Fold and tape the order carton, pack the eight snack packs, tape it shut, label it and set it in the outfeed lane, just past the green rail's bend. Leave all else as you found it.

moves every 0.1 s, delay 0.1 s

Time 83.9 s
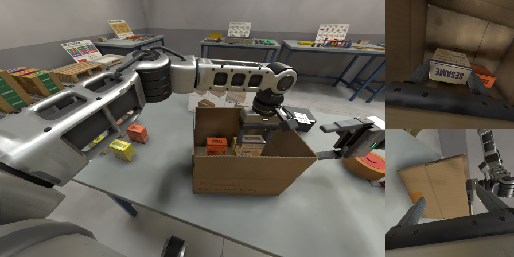C542 R586567310403524502476403500110e616562241 L550585324500600495400500502074e479523317 E518542

L500527506500500500512
L500512504
L500503502
L500500500
hold
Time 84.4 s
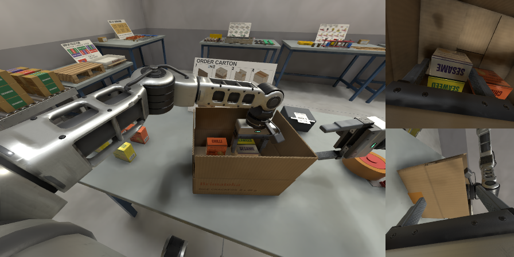C542 R586567310403524502476403500110e616562241 L550595326500600495400500502086e480530317 E518542

hold
L500479498e499485500
L500457497
L500442497
L499437497500500500504
L497434498e498466495
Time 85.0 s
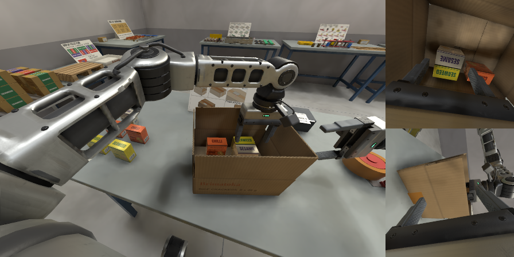C542 R586567310403524502476403500110e616562241 L550576325500600495400500502086e479521317 E518542

L491437498e494466495
L471453499e473475504
L449472500499500500504e450485512
L436488501e437493513
L433497501
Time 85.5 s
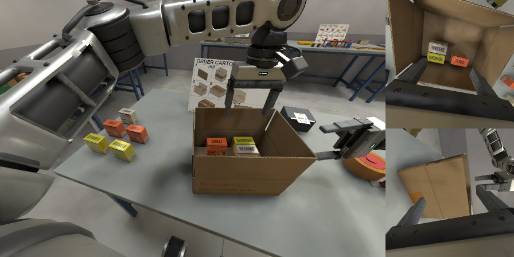C542 R586568310403524502476403500110e616562241 L534551324500600495400501502094e467507318 E518542

L432501501
L432501501500500501504
L431502501
L432502503e436507485
L433505510499501501500
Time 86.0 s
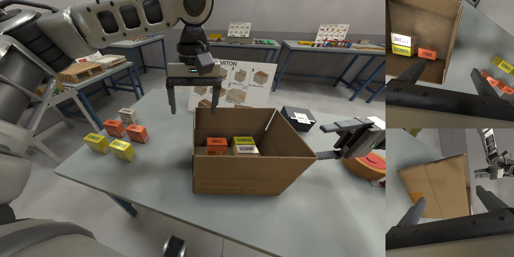C542 R586567310403524502476403500110e616562241 L497551325500600496400501502098e431509318 E518542

L436509518500502501500
L442516529501504500500
L448519538501505500503
L451521543502506501500
L453522545502506501500e484509489
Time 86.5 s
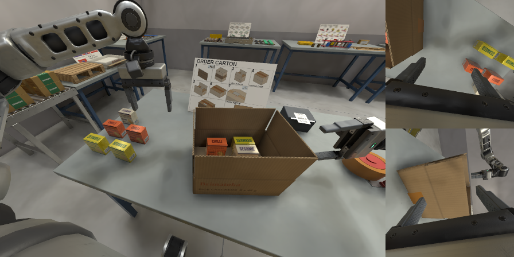C542 R586568310403524502476403500110e616562241 L466557339501600497400501509101e405518308 E518542

L453523546502506500500
L453522547503506500500
L453522546503506500500
L453522546503506500500
L453522546503506501500
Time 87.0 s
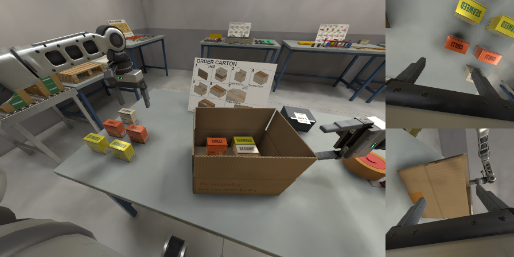C542 R586567310403524502476403500110e616562241 L443567362501600500402501519101e399523305 E518542

L454522545503506501500
L459520541503505500500e517502514
L463518538503504500500
L470513531503504501500
L485508516
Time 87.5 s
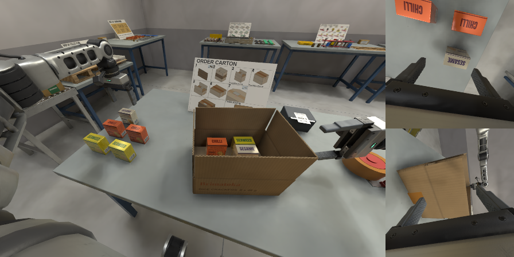C542 R586567310403524502476403500110e616562241 L418578386502600504404501529101e407526311 E518542

L496503505
hold
hold
hold
L500523500500500500497
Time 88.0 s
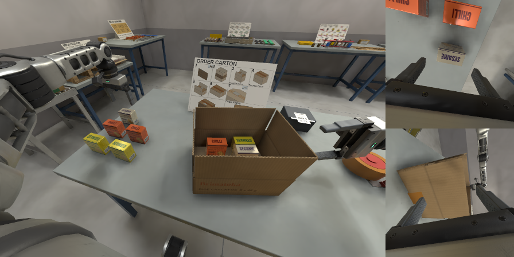C542 R586567310403524502476403500110e616562241 L416580388502600505405500531101e411527313 E518542

L500545500500500500489
L500545500
L501531500
L500515500
L500505500
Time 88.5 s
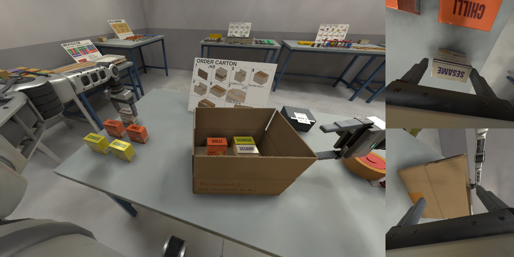C542 R586567310403524502476403500110e616562241 L416598388501600505405500531090e412534314 E518542

L500500500
L500500500500500500478
hold
hold
hold
